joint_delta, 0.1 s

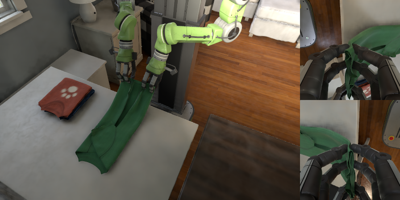R joints -34 -50 39 115 146 97 1, 321 -60 858, 37 16 -92, -92 -3 -38, 0, tips 18 -8 145, 18 8 144, -18 9 145, -18 -8 144. L joints -36 -45 31 121 142 100 5, 317 60 857, 38 -13 -91, 92 2 38, 0, tips 18 8 145, 18 -8 144, -18 -9 145, -18 8 144. Torso joints 741. Base. Camera 847 356 1490, -57 -31 -76, -48 88 0

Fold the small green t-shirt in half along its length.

R521525514511472613429500t500520488i500471482m500470482r500529482 L524505549490482602428499t500479488i500529482m500531481r500471483 T503 B500500500
